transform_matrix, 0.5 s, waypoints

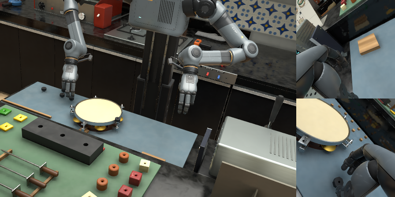R 384 -298 57, -1 1 -100, 95 32 0, 35, tips 17 21 123, 26 73 125, 6 72 124, -13 40 67. L 444 251 183, 2 2 -100, -96 -27 -3, 64, tips 16 -6 124, 27 -87 125, 6 -87 124, -13 -41 67. Base. Camera 1590 373 815, -85 -20 -48, -30 94 14
right matrix: -0.319 0.948 -0.008 0.384 0.948 0.319 0.007 -0.298 0.010 -0.005 -1.000 0.057; gripper: 0.035; thumb: 0.017 0.021 0.123; index: 0.026 0.073 0.125; middle: 0.006 0.072 0.124; ring: -0.013 0.040 0.067
left matrix: 0.271 -0.962 0.023 0.444 -0.962 -0.270 0.023 0.251 -0.016 -0.028 -0.999 0.183; gripper: 0.064; thumb: 0.016 -0.006 0.124; index: 0.027 -0.087 0.125; middle: 0.006 -0.087 0.124; ring: -0.013 -0.041 0.067
base: 0.000 0.000 0.000

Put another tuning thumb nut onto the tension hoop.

right matrix: -0.322 0.947 -0.012 0.384 0.947 0.322 0.004 -0.298 0.008 -0.010 -1.000 0.039; index: 0.026 0.071 0.125; ring: -0.013 0.040 0.066
left matrix: 0.271 -0.962 0.023 0.444 -0.962 -0.270 0.022 0.251 -0.015 -0.028 -0.999 0.183; thumb: 0.016 -0.007 0.124; middle: 0.006 -0.088 0.125
